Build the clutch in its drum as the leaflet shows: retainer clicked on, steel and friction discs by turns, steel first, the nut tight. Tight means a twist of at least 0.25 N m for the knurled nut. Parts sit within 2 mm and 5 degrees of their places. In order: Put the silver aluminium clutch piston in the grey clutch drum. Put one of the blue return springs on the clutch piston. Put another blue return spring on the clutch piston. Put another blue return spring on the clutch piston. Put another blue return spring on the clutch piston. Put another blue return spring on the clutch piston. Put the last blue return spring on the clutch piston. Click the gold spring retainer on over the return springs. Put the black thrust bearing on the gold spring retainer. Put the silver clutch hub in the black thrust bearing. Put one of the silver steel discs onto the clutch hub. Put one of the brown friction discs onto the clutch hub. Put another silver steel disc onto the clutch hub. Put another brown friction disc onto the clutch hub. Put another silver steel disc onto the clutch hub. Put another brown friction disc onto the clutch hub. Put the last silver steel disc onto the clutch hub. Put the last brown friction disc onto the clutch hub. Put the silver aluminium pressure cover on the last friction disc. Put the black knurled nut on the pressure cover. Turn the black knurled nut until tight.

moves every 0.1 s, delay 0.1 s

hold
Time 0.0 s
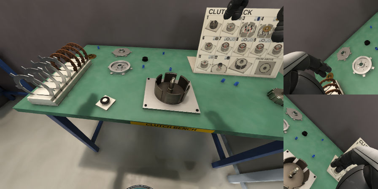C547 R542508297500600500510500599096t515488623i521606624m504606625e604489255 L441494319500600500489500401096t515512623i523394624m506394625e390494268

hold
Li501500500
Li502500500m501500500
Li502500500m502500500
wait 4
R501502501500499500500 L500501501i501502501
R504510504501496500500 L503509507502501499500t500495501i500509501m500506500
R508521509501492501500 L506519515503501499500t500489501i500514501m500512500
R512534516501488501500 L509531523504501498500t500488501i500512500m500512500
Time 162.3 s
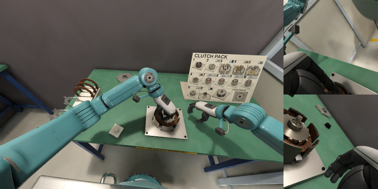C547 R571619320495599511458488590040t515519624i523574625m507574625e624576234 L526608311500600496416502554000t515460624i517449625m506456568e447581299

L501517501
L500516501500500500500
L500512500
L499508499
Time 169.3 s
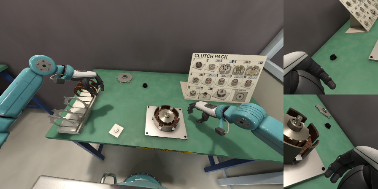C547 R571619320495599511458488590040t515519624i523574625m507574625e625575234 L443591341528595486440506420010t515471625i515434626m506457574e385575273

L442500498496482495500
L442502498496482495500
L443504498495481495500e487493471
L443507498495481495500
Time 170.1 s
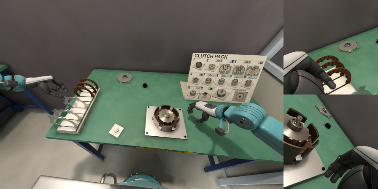C547 R571619320495599511458488590040t515519624i523574625m507574625e625575234 L397594340549587495487501401010t515471625i515434626m506457574e372570250

L490504500
hold
L500500500
hold
L501501500
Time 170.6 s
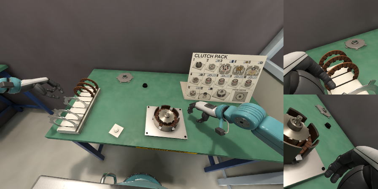C547 R571619320495599511458488590040t515519624i523574625m507574625e624575234 L393596340550587496492500400010t515471625i515434626m506457574e372570248

L504505500
L508510501
L509513501499500500500
L509513500
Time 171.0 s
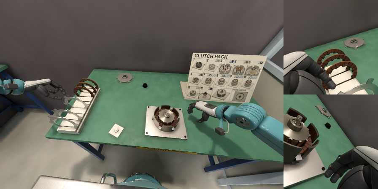C547 R571619320495599511458488590040t515519624i523574625m507574625e624575234 L395598340550587496492500400010t515471625i515434626m506457574e373572248

L508513499
L507512499
L504507500
hold
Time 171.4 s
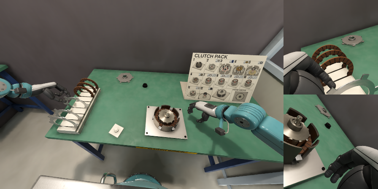C547 R571619320495599511458488590040t515519624i523574625m507574625e624575234 L398603340550587496492499400010t515471625i515434626m506457574e374574247

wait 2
Lt500494500i500504500
hold
Lt500494500i500505500
Lt500494500i500505500
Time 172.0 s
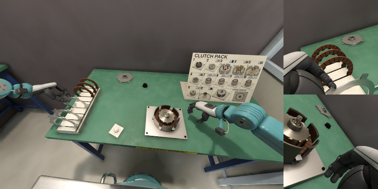C547 R571619320495599511458488590040t515519624i523574625m507574625e624575234 L398604340550587496492499400004t515466625i515437626m506457574e374574247

Lt500494500i500505500
Lt500494500i501505500
Lt500495499i501505500
Li501505500
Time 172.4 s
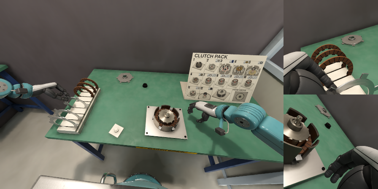C547 R571619320495599511458488590040t515519624i523574625m507574625e624575234 L398604340550587496492499400000t515459625i516443626m506457574e374574247

Lt501496498i501504498
Lt501488496i502512495m500500498
L500494500t502480492i503518491m500500497
L500483500t502479491i503520491m500500497
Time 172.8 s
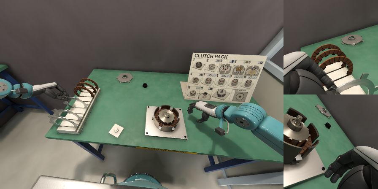C547 R571619320495599511458488590040t515519624i523574625m507574625e624575234 L398604340550587495492499400000t515458624i517445625m506457573e374574247

L500472500m500500497
L500466500m500500497
L501468501499499501500i502520491m500500497
L503476501495499504500t502481492m500500497
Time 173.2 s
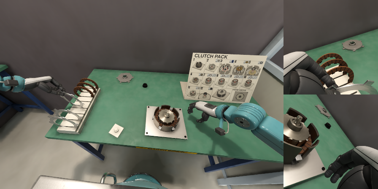C547 R571619320495599511458488590040t515519624i523574625m507574625e624575234 L398592340549587496493499400000t515456624i519445626m506456569e372570248

L507485502491498507500
L511490503489496509500t506482493m500500497
L516493503487494509500
L521494503486493509500
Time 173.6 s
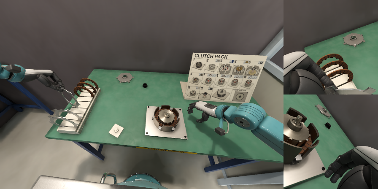C547 R571619320495599511458488590040t515519624i523574625m507574625e624576234 L401587340540590486498486401000t513456624i516445625m507456565e369559253

L528493504486491508500t506482492m500499498
L536492505486489507500
L542490506487488506500
L547490505487487504500
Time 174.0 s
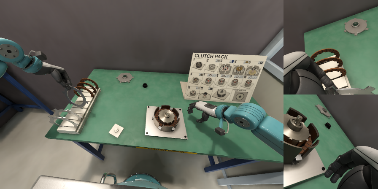C547 R571619320495599511458488590040t515519624i523574625m507574625e625576234 L414584341533590472514466407000t513456624i516445625m507455563e373559267

L550490504487486502500e529500543
L552491503487485500500e525489538
L552491502488484498500e523483533
L552492500488484497500e522482529
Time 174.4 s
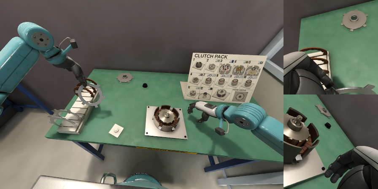C547 R571619320495599511458488590040t515519624i523574625m507574625e624575234 L435580342538585463533450420000t513456624i516445625m507455563e385559285

L552493499488484495500t507481492e521482525
L551495497489485494500e519482521
L550495496489485493500e517482517
L548496495489485492500e518489515
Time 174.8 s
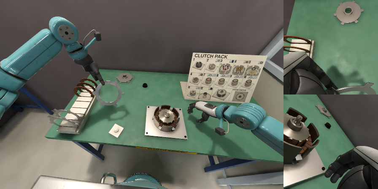C547 R571619320495599511458488590040t515519624i523574625m507574625e624575234 L457577341551576460545436438000t514457624i516445625m507455563e394551295

L547498493490485491500e519499513
L546500492490485490500e518506510
L544501490490486489500
L543503489490486489500
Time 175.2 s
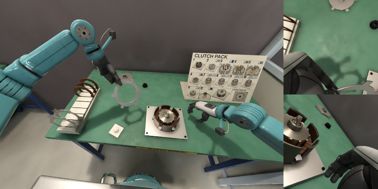C547 R571619320495599511458488590040t515519624i523574625m507574625e624576234 L477576338569562462547422459000t514457624i516445625m507455563e402550301

L542506487489487488500
L541509487489487488500
L539511486490488488500
L537514485490488487500
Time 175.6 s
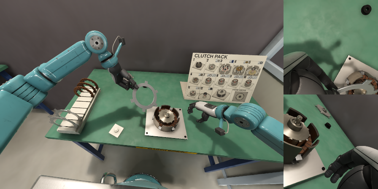C547 R571619320495599511458488590040t515519624i523574625m507574625e624576234 L496578333584544468540410480000t514457624i516445625m507455563e408556303

L536518484490488487500
L534522484490489486500
L531526485490489486500
L527531486490490486500
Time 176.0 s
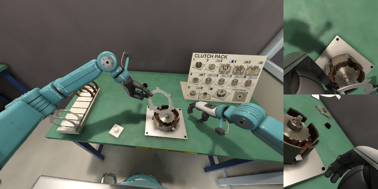C547 R571619320495599511458488590040t515519624i523574625m507574625e624576234 L511586327595523478523403499000t514457624i516445625m507455563e412567301

L521536488490491487500
L514539491492492488500
L507537495495494492500
L502532498497497496500
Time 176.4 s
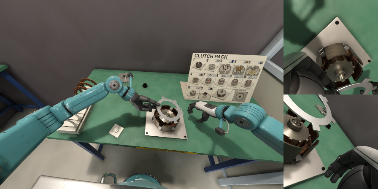C547 R571619320495599511458488590040t515519624i523574625m507574625e624576234 L519600323599504489505401514000t515457624i516445625m507455563e413581293

L500521500
L500510500
hold
hold
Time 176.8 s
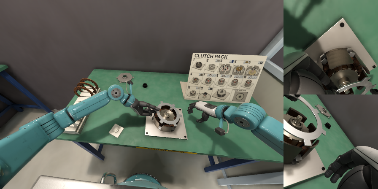C547 R571619320495599511458488590040t515519624i523574625m507574625e624576234 L519607323599502490503401516000t515457624i516446625m507455563e414586289

hold
L499505501500497501500
L499511501500495501500
L499513500500496500500
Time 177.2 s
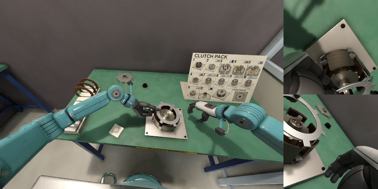C547 R571619320495599511458488590040t515519624i523574625m507574625e624576234 L519609323600503493504401516000t515457624i516446625m507455563e413586289

L500511500
L500511500500499499500
L501511500500499497500
L500511500499500495500
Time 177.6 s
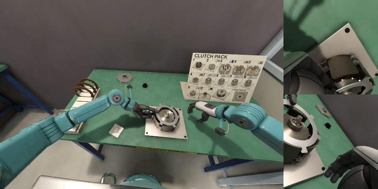C547 R571619320495599511458488590040t515519624i523574625m507574625e624576234 L519614323600502495502401516000t515457624i516446625m507455563e413589286

L499511500499500495500
L499510500
L499509500t507480491
L499506500500500499500
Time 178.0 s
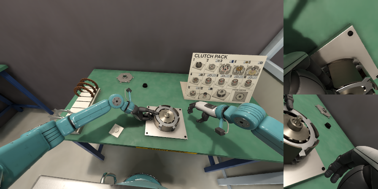C547 R571619320495599511458488590040t515519624i523574625m507574625e624576234 L519618323600497496497401517000t515457624i516446625m507455563e414591284

hold
hold
hold
Lt503490496i502510496
L499498500t500500501i500501500
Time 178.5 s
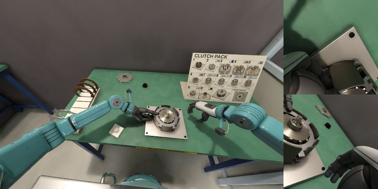C547 R571619320495599511458488590040t515519624i523574625m507574625e624576234 L519619323600496495497401517000t515457624i516446625m507455563e414592283

L499497500t500501500i500499500
L498497500500500501500t501501500i500498500
L496498500501501502500t501501499i500498499
L493498501503502504500t500502499i499498499
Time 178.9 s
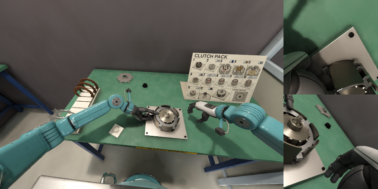C547 R571619320495599511458488590040t515519624i523574625m507574625e624576234 L518618323600497495498401517000t515460625i516443626m507455563e413592283

L487498502506503509500t500510500i499492500m500500502
L480498502508504513500t500511500i499489500m500501507
L475494502508505510500i499490499m500500505
L472488504507505505500i499493499m500500503
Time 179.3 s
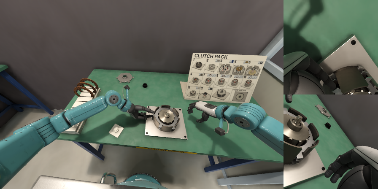C547 R571619320495599511458488590040t515519624i523574625m507574625e624576234 L512618324599510491511401507009t515469624i515433625m507456568e410588285

L467484506509508501500t500502500i500501500m500500502
L461482508513512500500i500504501
L455482509515513499500m500500502
L452483511516513500500i500503500m500500502
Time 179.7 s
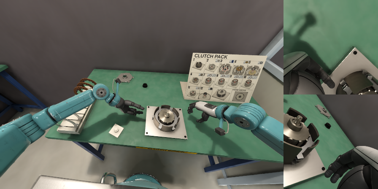C547 R571619320495599511458488590040t515519624i523574625m507574625e624576234 L497611326597515480513401490012t515471624i515432625m507456570e401582285

L450485513516512501500m499500502
L450486515517512501500m499500502
L450488516517511502500m500500502
L450488517517510503500m500500502
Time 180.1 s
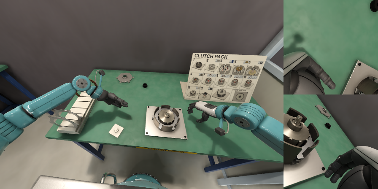C547 R571619320495599511458488590040t515519624i523574625m507574625e624576234 L476605331592522468510407465011t515472624i515434625m506456572e390574280

L451488517517509504500
L453488517518509504500
L455489517518509505500
L457490517518509506500
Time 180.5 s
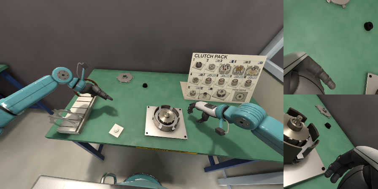C547 R571619320495599511458488590040t515519624i523574625m507574625e624576234 L456601338586536464509419441011t515472624i515434625m506456574e382568276

L458490517517508507500
L460490517517508507500
L462491516517508508500
L463492516517507508500
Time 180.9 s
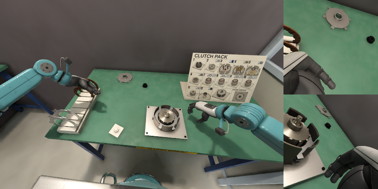C547 R571619320495599511458488590040t515519624i523574625m507574625e624576234 L438597346578553465508438422011t515472624i515434625m506456574e379563274

L464493515517507509500e493489495
L466493514517507509500
L467494513517507510500
L468497512516507510500
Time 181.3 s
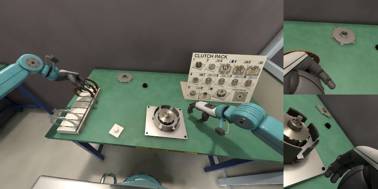C547 R571619320495599511458488590040t515519624i523574625m507574625e624576234 L423595352567569473505459409011t515472624i515434625m506456574e376559272

L469499512516507511500
L470501512516507511500
L471502511515507512500
L472504510515507512500
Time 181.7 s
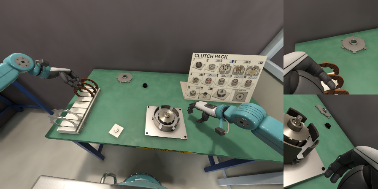C547 R571619320495599511458488590040t515519624i523574625m507574625e624575234 L409595358553584485500482402011t515472624i515434625m506456574e375558270

L475507509513507511500
L478507508511505509500
L487504505507503506500
hold
